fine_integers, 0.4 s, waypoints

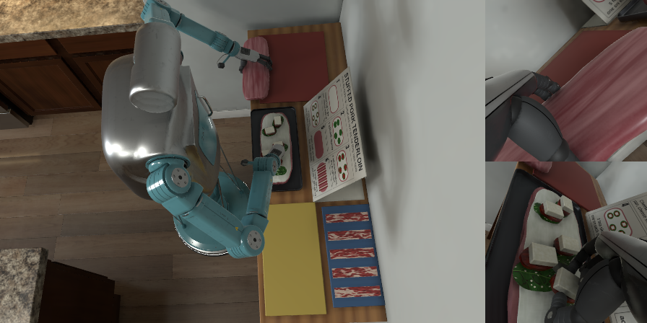R 348 -31 893, 0 0 -100, 57 83 0, 16, tips 17 24 107, 18 67 108, 6 43 64. L 328 430 865, 23 -8 -97, -95 17 -24, 96, tips 17 21 118, 22 -111 121, 2 -106 122. Base. Camera 288 -636 2367, -4 39 -92, 99 -11 -9
34835,-3083,89336,9285,29988,-44,1641,1711,2395,10694,1759,6725,10807,647,4348,6411,32838,43017,86471,-19162,23049,-3188,9600,1650,2106,11770,2216,-11115,12077,202,-10614,12179,0,0,0

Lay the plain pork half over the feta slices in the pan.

34813,-3060,90300,9283,29994,-31,145,1674,2828,10518,1860,5915,10594,647,4443,6338,32822,43016,86645,-19156,23036,-3137,9600,1398,1616,11922,2207,-10785,12200,265,-9371,12229,-14,-23,-1
